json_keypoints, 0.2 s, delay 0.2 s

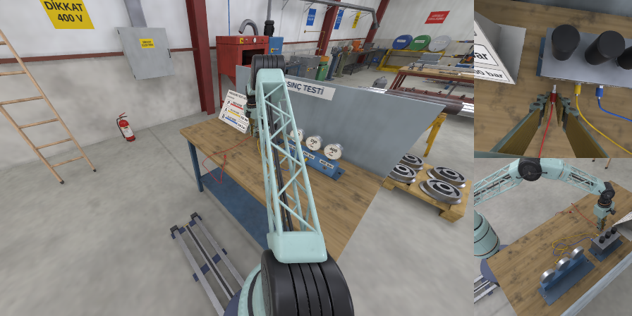R 823 -679 68, 0 -12 -99, -100 0 0, 15. Base. Camera 46 154 716, 60 -50 -62, -65 -76 0
{"arm": {"points": [822.7, -664.0, 187.2, 840.9, -678.8, 68.2, 805.5, -678.9, 68.1]}, "base": [0.0, 0.0, 0.000]}

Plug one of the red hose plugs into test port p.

{"arm": {"points": [822.3, -667.5, 187.2, 832.8, -682.4, 68.1, 812.8, -682.5, 68.1]}, "base": [0.1, 0.0, 0.000]}
